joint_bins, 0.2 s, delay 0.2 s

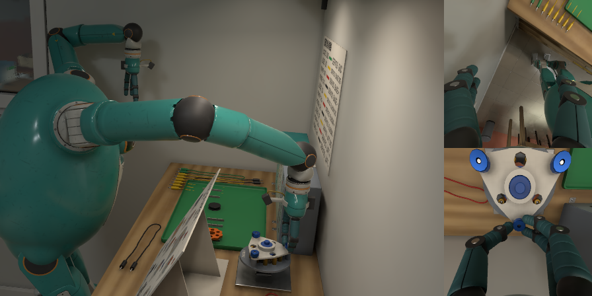R joints 106 81 -114 78 -66 67 123, 506 -465 102, 0 0 -100, 38 93 0, 12, tips 0 -16 145, 12 15 147, -12 13 146. L joints 89 123 -51 132 -55 97 -53, 253 375 299, 0 0 -100, 0 -100 0, 126, tips 0 75 145, 12 -74 147, -12 -74 147. Torso joints 467. Base. Camera -59 -1386 691, 35 88 -31, 94 -34 7

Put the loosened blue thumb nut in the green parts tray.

122 128 138 128 124 131 53 0 128 128 128 128 128 128 128 128 128 128 128 128 128 128 128 128 255 128 128 128 128 128 128 128 128 128 128 128 128 128
